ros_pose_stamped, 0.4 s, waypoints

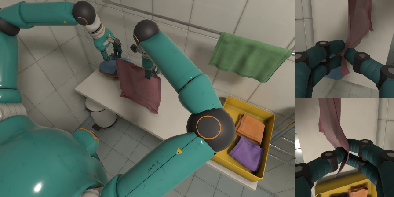R 511 -69 1189, 33 11 -94, 94 5 34, 0, tips 0 -5 142, 12 6 145, -12 7 145. L 498 132 1189, 35 -5 -94, -94 -6 -35, 0, tips 0 7 144, 12 -8 146, -12 -8 145. Base. Camera 94 -349 1667, 48 37 -79, 58 -81 -2
right_pose: {position: {x: 0.5105, y: -0.0687, z: 1.1892}, orientation: {x: 0.670, y: 0.720, z: 0.155, w: 0.087}}
right_gripper: {position: 0.0000}
right_thumb: {thumb_x: 0.0000, thumb_y: -0.0048, thumb_z: 0.1425}
right_index: {index_x: 0.0115, index_y: 0.0063, index_z: 0.1450}
right_middle: {middle_x: -0.0115, middle_y: 0.0066, middle_z: 0.1452}
left_pose: {position: {x: 0.4981, y: 0.1325, z: 1.1893}, orientation: {x: -0.713, y: 0.678, z: -0.146, w: 0.104}}
left_gripper: {position: 0.0000}
left_thumb: {thumb_x: 0.0000, thumb_y: 0.0074, thumb_z: 0.1439}
left_index: {index_x: 0.0115, index_y: -0.0079, index_z: 0.1457}
left_middle: {middle_x: -0.0115, middle_y: -0.0080, middle_z: 0.1454}
base: {forward: 0.0000, left: 0.0000, turn_left: 0.000}

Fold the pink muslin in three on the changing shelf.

right_pose: {position: {x: 0.4756, y: -0.0711, z: 1.1819}, orientation: {x: 0.671, y: 0.721, z: 0.149, w: 0.084}}
right_thumb: {thumb_x: 0.0000, thumb_y: 0.0026, thumb_z: 0.1389}
right_index: {index_x: 0.0115, index_y: -0.0011, index_z: 0.1418}
right_middle: {middle_x: -0.0115, middle_y: -0.0010, middle_z: 0.1421}
left_pose: {position: {x: 0.4631, y: 0.1300, z: 1.1825}, orientation: {x: -0.714, y: 0.679, z: -0.141, w: 0.100}}
left_thumb: {thumb_x: 0.0000, thumb_y: -0.0037, thumb_z: 0.1386}
left_index: {index_x: 0.0115, index_y: 0.0016, index_z: 0.1417}
left_middle: {middle_x: -0.0115, middle_y: 0.0006, middle_z: 0.1421}
